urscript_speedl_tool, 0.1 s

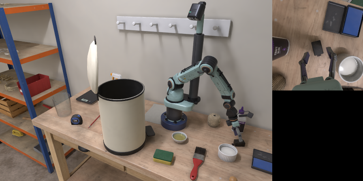R 528 750 887, 32 93 -17, -7 -16 -98, 54. Camera 806, -2 45 89, 100 4 0

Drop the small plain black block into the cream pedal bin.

speedl(in_tool([-0.005, -0.002, 0.068, 0.00, 0.00, 0.00]), a=5)
rq_move(105)
